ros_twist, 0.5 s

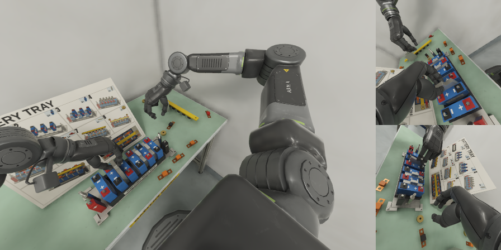R 457 -240 152, 0 0 -100, 34 94 1, 22, tips 15 28 125, 23 65 126, 6 65 125, -10 40 66, -21 39 59. L 377 -8 118, -8 -2 -100, -12 99 -1, 7, tips 15 -36 124, 23 -58 126, 5 -58 125, -10 -43 56, -22 -41 51. Base. Head -42 45. Camera 85 -56 531, 48 -47 -74, -67 -74 4

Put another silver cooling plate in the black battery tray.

right_twist: {linear: {x: 0.000, y: 0.000, z: 0.000}, angular: {x: 0.00, y: 0.00, z: 0.00}}
right_gripper: {position: 0.021}
right_thumb: {thumb_x: 0.000, thumb_y: 0.000, thumb_z: 0.000}
right_index: {index_x: 0.000, index_y: 0.000, index_z: 0.000}
right_middle: {middle_x: 0.000, middle_y: 0.000, middle_z: 0.000}
right_ring: {ring_x: 0.000, ring_y: 0.000, ring_z: 0.000}
right_little: {little_x: 0.000, little_y: 0.000, little_z: 0.000}
left_twist: {linear: {x: -0.010, y: 0.000, z: -0.011}, angular: {x: 0.01, y: -0.09, z: 0.00}}
left_gripper: {position: 0.000}
left_thumb: {thumb_x: 0.000, thumb_y: 0.000, thumb_z: 0.000}
left_index: {index_x: 0.000, index_y: 0.000, index_z: 0.000}
left_middle: {middle_x: 0.000, middle_y: 0.000, middle_z: 0.000}
left_ring: {ring_x: 0.000, ring_y: 0.000, ring_z: 0.000}
left_little: {little_x: 0.000, little_y: 0.000, little_z: 0.000}
cmd_vel: {linear: {x: 0.000, y: 0.000}, angular: {z: 0.000}}
head: {pan: 0.00, tilt: 0.00}
